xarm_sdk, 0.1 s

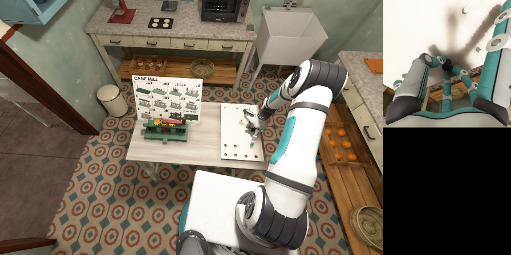R 585 -85 17, 0 0 -100, 22 -98 0, 20, tips 0 -19 147, 113 -36 129, 11 15 147, -10 14 148, -112 -36 130. Base. Camera 9 200 926, 49 10 -87, 20 -98 0
arm.set_servo_cartesian([585.0, -84.5, 17.0, -179.9, -0.1, 12.5])
arm.set_gripper_position(109)
arm.move_thumb(0.0, -18.6, 147.2)
arm.move_index(112.8, -36.3, 129.3)
arm.move_middle(10.8, 15.1, 147.4)
arm.move_ring(-10.1, 13.9, 147.9)
arm.move_little(-111.8, -36.5, 130.2)
base.move(0.0, 0.0, 0.0)

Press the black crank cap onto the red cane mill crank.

arm.set_servo_cartesian([584.9, -84.5, 16.7, -179.8, -0.1, 12.5])
arm.set_gripper_position(19)
arm.move_thumb(0.0, -7.6, 140.2)
arm.move_index(110.8, -36.3, 131.3)
arm.move_middle(4.8, 7.1, 141.4)
arm.move_ring(-4.1, 4.9, 140.9)
arm.move_little(-110.8, -35.5, 131.2)
base.move(-0.1, 0.1, 0.0)
